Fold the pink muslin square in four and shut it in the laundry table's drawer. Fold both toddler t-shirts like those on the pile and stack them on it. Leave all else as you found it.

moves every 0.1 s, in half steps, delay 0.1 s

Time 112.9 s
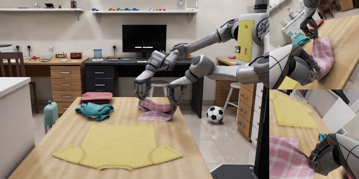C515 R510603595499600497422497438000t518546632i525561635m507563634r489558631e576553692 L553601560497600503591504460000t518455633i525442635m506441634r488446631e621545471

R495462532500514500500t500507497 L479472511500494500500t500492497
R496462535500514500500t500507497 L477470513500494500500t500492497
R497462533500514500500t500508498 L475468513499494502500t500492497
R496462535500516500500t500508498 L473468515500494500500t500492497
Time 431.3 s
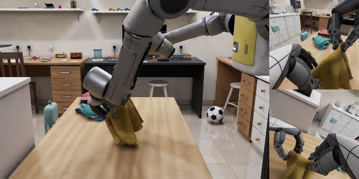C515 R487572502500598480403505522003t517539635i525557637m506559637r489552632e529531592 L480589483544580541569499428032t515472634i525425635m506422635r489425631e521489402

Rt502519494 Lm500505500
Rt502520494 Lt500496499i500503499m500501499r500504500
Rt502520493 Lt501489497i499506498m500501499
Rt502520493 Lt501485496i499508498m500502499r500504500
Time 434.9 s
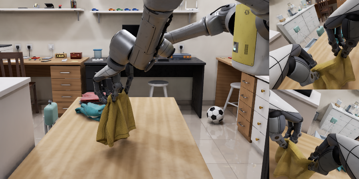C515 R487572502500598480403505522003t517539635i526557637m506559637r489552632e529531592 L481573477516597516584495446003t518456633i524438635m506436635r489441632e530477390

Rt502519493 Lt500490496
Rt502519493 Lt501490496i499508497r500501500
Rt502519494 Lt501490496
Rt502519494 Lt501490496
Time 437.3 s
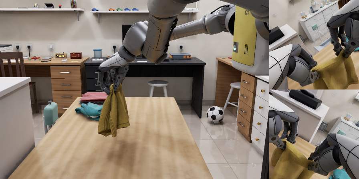C515 R481563509496598479400496497003t517539635i525557637m506559637r489552632e533524605 L482565482501598521597504476002t518456633i525439635m507436635r489442631e530481388

R495490509499492502500t502519494 L504490505500488503500t501490496
R495490509499494502500t502519494 L502490504500490503500t501490496
R497492508499494502500t502519493e504488511 L503492502499492502500t501490496
R498492506500494503500t502519493 L504494501499494502500t501490496
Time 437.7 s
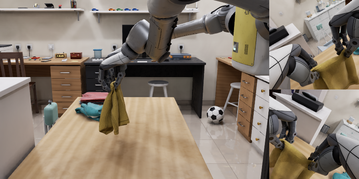C515 R479562511496598478400494492003t517539635i525557637m506559637r489552632e535522609 L482563483498598521599505484002t518456633i525439635m507436635r489442631e529482389

Rt502519493 L504496501t501490497
Rt502519494 Lt501490497
Rt502519494 Lt501490496
Rt502519494 Lt501490496
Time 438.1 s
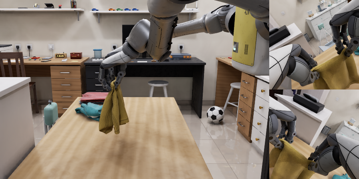C515 R478561512496598478401493490003t517539635i525557637m506559637r489552632e535521610 L483563483497598521599506486002t518456633i525439635m507436635r489442631e529481390

Rt502519494 Lt501490496
Rt502519493 Lt501490496
Rt502519493 Lt501490496
Rt502519493 Lt501490496
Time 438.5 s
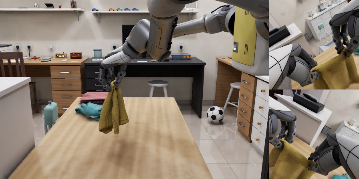C515 R478561512496598478401493490002t517539635i525557637m506559637r489552632e535521610 L483563483497598520599506486002t518456633i525439635m507436635r489442631e529481390

Rt502519494 Lt501490496
Rt502519494 Lt501490496
Rt502519494 Lt501490496
Rt502519494 Lt501490497
Rt502519493 Lt501490497 B500496500
Rt502519493 Lt501490496 B500488500
Rt502519493 Lt501490496 B499479500
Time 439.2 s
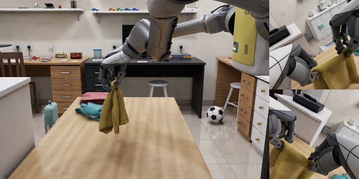C515 R478561512496598479401494490002t517539635i525557637m506559637r489552632e535521610 L483563484497598521599506486002t518456633i525439635m507436635r489442631e529481391

Rt502519494 Lt501490496 B499471499
Rt502519494 Lt501490496 B499462499
Rt502519494 Lt501490496 B498454499
Rt502519494 Lt501490496 B498448500
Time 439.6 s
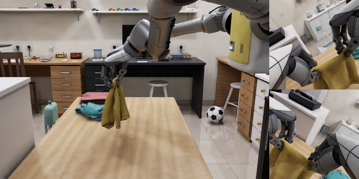C515 R479561526496598479401493490003t517539635i525557637m506559637r489552632e536521623 L483563498497598521599506486002t518456633i525439635m507437635r489442631e529481403

Rt502519493 Lt501490496 B498443499
Rt502519493 Lt501490496 B498438499
Rt502519493 Lt501490497 B497433499
Rt502519494 Lt501490497 B497430499
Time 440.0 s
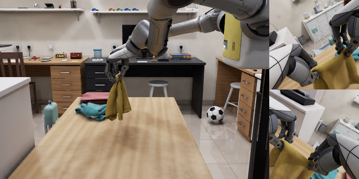C515 R480561551496598479401494490003t517539635i525557637m506559637r489552632e537521646 L485563523497598521599506486002t518456633i525439635m507437635r489442631e530481426

Rt502519494 Lt501490496 B498429499
Rt502519494 Lt501490496 B498427499
Rt502519494 Lt501490496 B497428499
Rt502519493 Lt501490496 B497430498
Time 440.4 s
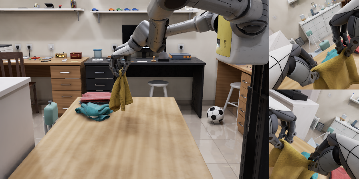C515 R482561583496598478401493490003t517539635i525557637m506559637r489552632e539521677 L486563554498598521599506485002t518456633i525439635m507437635r489442631e531481457

Rt502519493 Lt501490496 B498433498
R502498497t502519493 Lt501490496 B498436499
Rt502519494 Lt501490496 B498441499
Rt502519494 Lt501490496 B498446499
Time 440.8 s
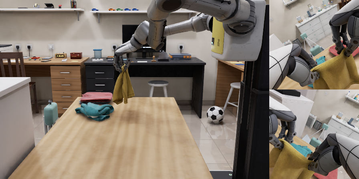C515 R484561612496598478401493491003t517539635i525557637m506559637r489552632e541521706 L488563584498598520599506485002t518456633i525439635m507437635r489442631e532481486

Rt502519494 Lt501490496 B498453499
Rt502519494 Lt501490497 B498460500
Rt502519493 Lt501490497 B499468500
Rt502519493 Lt501490496 B499477500
